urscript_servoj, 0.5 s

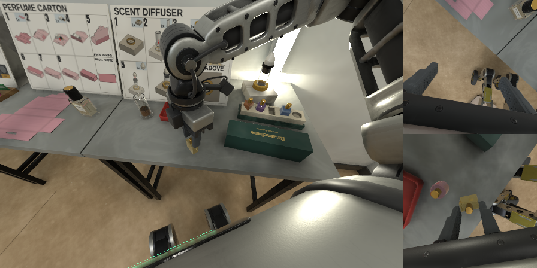R joints 115 30 -108 123 -74 74 -17, 324 -76 57, 0 0 -100, -96 -26 0, 33. L joints -26 132 37 82 126 -98 17, 432 367 255, 0 0 -100, 0 -100 0, 110. Torso joints 240. Base. Head -20 52. Camera 111 -26 347, 58 -21 -78, -34 -94 0
servoj([2.0007, 0.5152, -1.8891, 2.1519, -1.2994, 1.2976, -0.3005]) # right
rq_move(179) # right
servoj([-0.4569, 2.2996, 0.6486, 1.4318, 2.2014, -1.7060, 0.3031]) # left
rq_move(0) # left
set_torso([0.240])
set_base([0.000, 0.000, 0.0000])
set_head([-0.3483, 0.8994])

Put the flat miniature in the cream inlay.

servoj([1.9914, 0.5133, -1.8975, 2.1548, -1.3148, 1.2886, -0.2947]) # right
set_base([0.000, 0.000, 0.0004])
set_head([-0.3458, 0.8991])
